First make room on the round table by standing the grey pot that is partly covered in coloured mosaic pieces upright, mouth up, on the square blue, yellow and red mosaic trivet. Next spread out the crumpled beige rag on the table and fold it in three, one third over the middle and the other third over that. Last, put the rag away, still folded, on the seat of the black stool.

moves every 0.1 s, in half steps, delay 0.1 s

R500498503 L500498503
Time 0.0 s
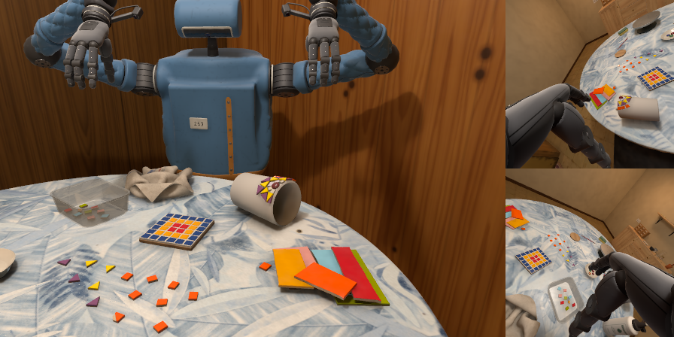C519 R411517460500600500493500400096t517487622i529606624m506607625r482607621e348500517 L538515459500600500507500600096t517513622i529394623m506393625r482393621e597506520

Lt500501499i500498499
Lt500508497i501491496m500495498r500498499
Lt500515492i502484491m500490494r499492495
Lt500520488i502479485m500481487r498485490
Lt500517488i502483487m500481486r498483488
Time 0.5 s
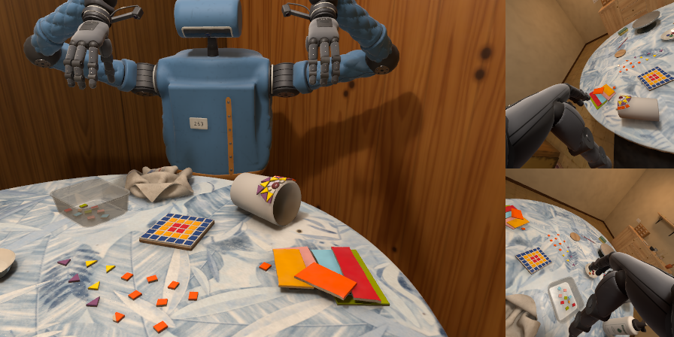C519 R411517460500600500493500400096t517487622i529606624m506607625r482607621e348500517 L538516459500600500507500600096t517520619i530388621m506389622r482391620e597506520

hold
Lt500505495i501495494m500493494r499492494
Lr499494495
hold
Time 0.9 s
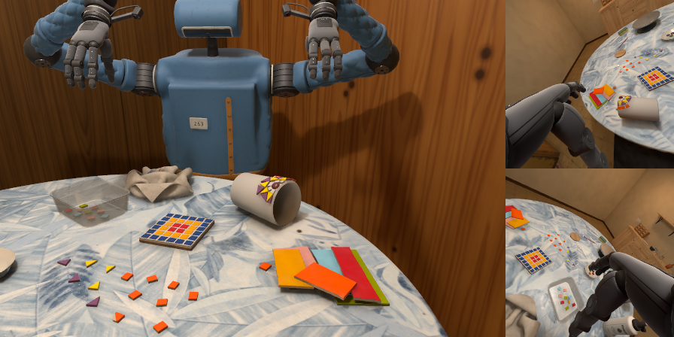C519 R411517460500600500493500400096t517487622i529606624m506607625r482607621e348500517 L538516459500600500507500600096t517536608i532371608m506370609r480374608e597506520

Lt500500499i500500501m500501501r500500499
L493506498500504500500t500495503i499505504m500505504r500505504
L485520493500510503500
L472538485501518504500i500503502m500502501
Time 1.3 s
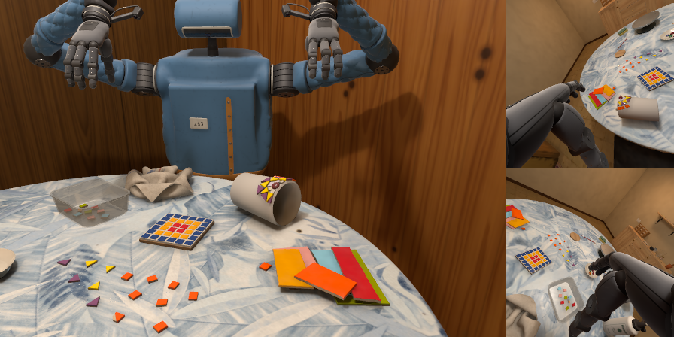C519 R411517460500600500493500400096t517487622i529606624m506607625r482607621e349500517 L537516459500600500508500600096t517535607i532371608m506370609r480372606e597506520

L459554478503526506500t500490507i500506504m500504502r500501501
L452564474504530507500t500498501i500500501m500501500
L451568472503530509500t500492505i500504502m500503502
L451570472503532509500t500504497i500498499m500499501
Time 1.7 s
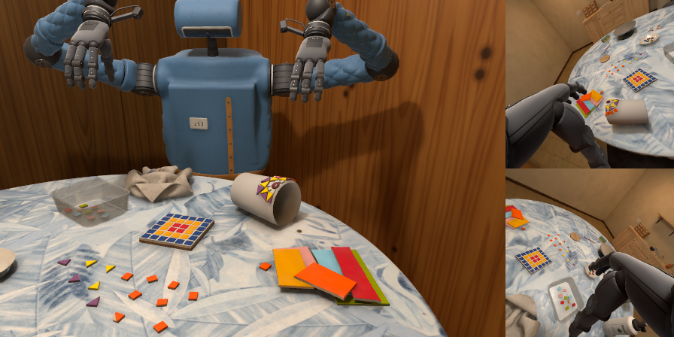C519 R411517460500600500493500400096t517487622i529606624m506607625r482607621e349500517 L529528454496600503526498597096t517527613i531377612m506375612r480375609e597511516

L451570472503532509500
L451570472501532510500m500499500e484526474
L451568472501532510500
L454566472503530509500
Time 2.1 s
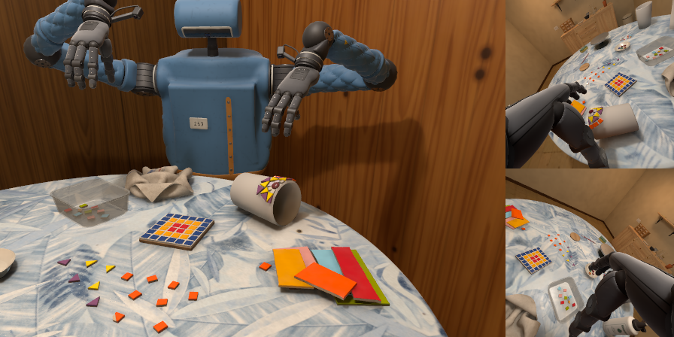C519 R411517460500600500493500400096t517487622i529606624m506607625r482607621e348500517 L518544447491599507549498587096t517530610i531375611m506374612r480375609e594518511

R499498501 L454568472504530507500
L461558477501526507500
L469542485500518506500t500501500
L482522493500510503500
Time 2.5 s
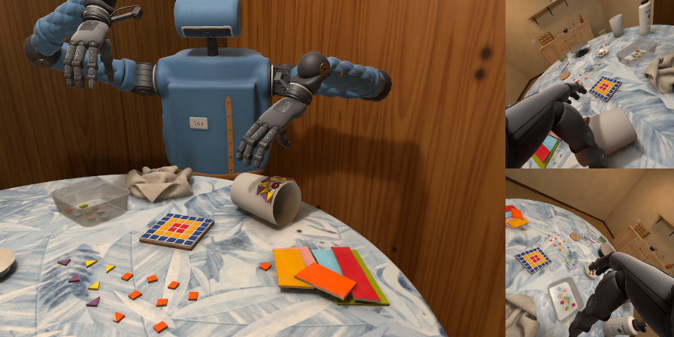C519 R411517459500600500493500400096t517487622i529606624m506607625r482607621e348500517 L508559441488598512567499574096t517531610i531375611m506374612r480375609e588525504

L493506498
hold
hold
hold
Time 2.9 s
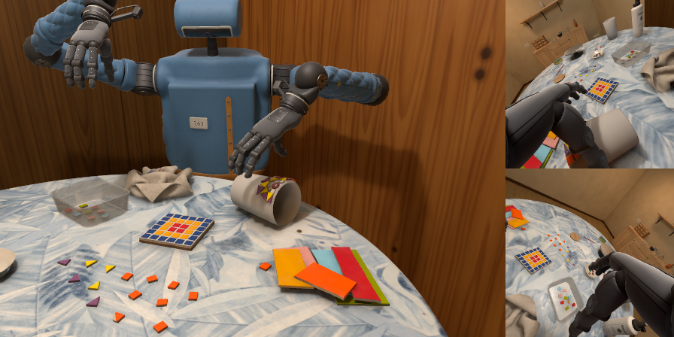C519 R411517460500600500493500400096t517487622i529606624m506607625r482607621e348500518 L506562440487598513571500571096t517532610i531375611m506374612r480375609e586527502

hold
L500496503
L500494503
L500494503
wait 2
L498514507t500498503i500503503m500504503r500503503
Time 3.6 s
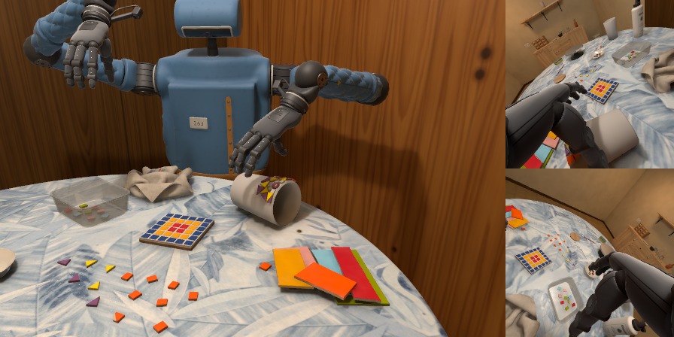C519 R411517460500600500493500400096t517487622i529606624m506607625r482607621e348500518 L506562440487598513571500571096t517532610i531375611m506374612r480375609e586527502

L496534510t500496505i500501501m500501501
L495554513t500489507i500506503m500504501r500503502
L494564514t500498502i499505503m500504503r500504503
L494558514t500497501i499505504m500504504r501505504e501520501
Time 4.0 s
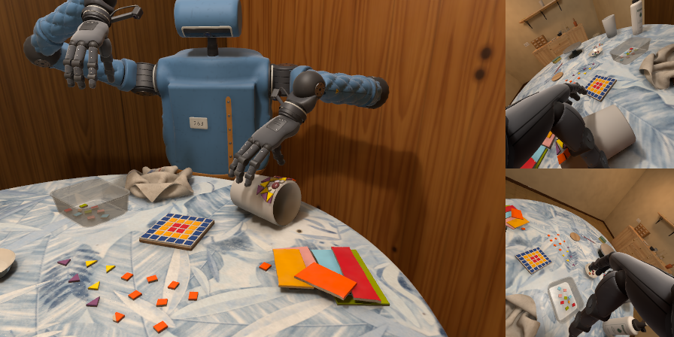C519 R411517460500600500493500400096t517487622i529606624m506607625r482607621e348500518 L505569441487598513571500571096t517527615i531378613m506377614r480377611e587530503

L494548511m500503503e500514500
L494538508499502501500i500502502m500503502
L496532507
L497518506500500500500
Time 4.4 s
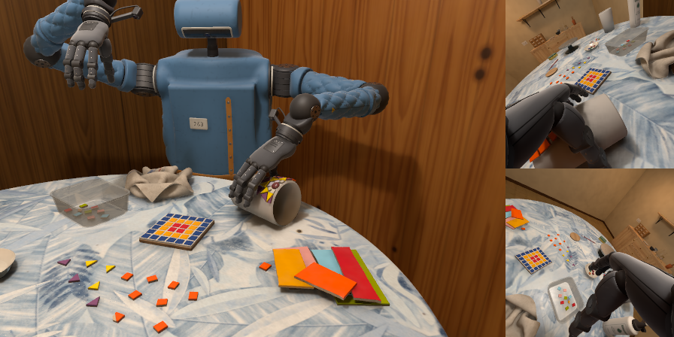C519 R411517460500600500493500400096t517487622i529606624m506607625r482607621e348500517 L504581443487598513571500570096t517524616i530383617m506381618r481382615e587534504

Lt500499501i500503502m500502501
Lt500499500i500501500m500500501
Lt500498500i500504502m500502502r500504502
Lt500498500i499506503m500505503r501507504
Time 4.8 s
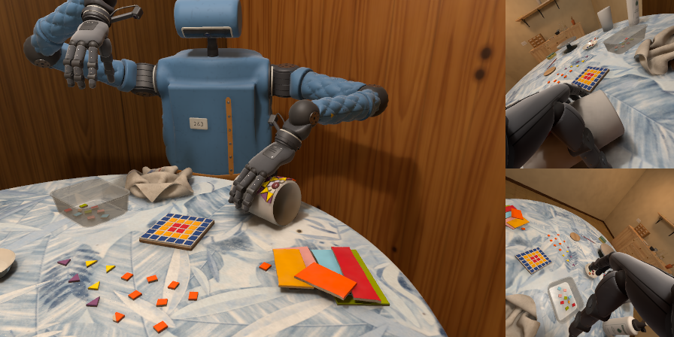C519 R411517460500600500493500400096t517487622i529606624m506607625r482607621e348500517 L503583444487598513571500570096t517523617i530385618m506383619r481382615e587535504

Lt500496502i500504503m500506504
Lt500496502i500504502m500506503r501505503
Li500504503m500505503r500499499
Lt500499501i499505503m500506502
